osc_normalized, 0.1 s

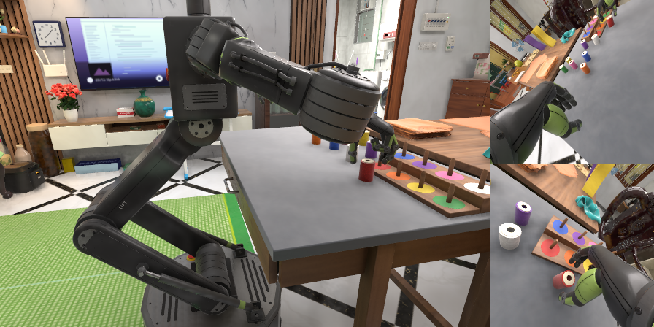R 426 -230 801, 0 0 -100, 99 -16 0, 63, tips 15 6 124, 24 84 125, 6 84 125, -9 40 66, -21 39 59. L 305 357 885, 7 -6 -100, -76 65 -9, 30, tips 15 -25 124, 21 -69 126, 4 -69 125, -12 -69 122, -28 -72 109. Base. Camera -14 -855 1041, 16 93 -33, 98 -18 -2

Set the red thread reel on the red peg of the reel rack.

[0.000, -0.002, -0.027, 0.000, 0.000, 0.000, -0.20, 0.000, 0.013, -0.001, 0.000, -0.006, 0.000, 0.000, 0.000, 0.000, 0.000, 0.000, 0.000, 0.000, 0.000, 0.000, 0.000, 0.000, 0.000, 0.000, 0.000, 0.000, 0.38, 0.000, 0.000, 0.000, 0.000, 0.000, 0.000, 0.000, 0.000, 0.000, 0.000, 0.000, 0.000, 0.000, 0.000, 0.000, 0.000, 0.000, 0.000]
